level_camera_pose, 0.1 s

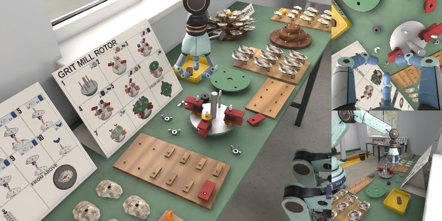R 67 542 815, 0 100 1, -10 1 -99, 41, tips 0 -28 133, 25 14 133, -25 15 132. Base. Camera 1441, -4 65 76, 100 6 0
R517635454500600501490501401041t500500500i500500500m500500500 B500500500

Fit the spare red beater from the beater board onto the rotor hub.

R516635451500600500490500401042i500500499
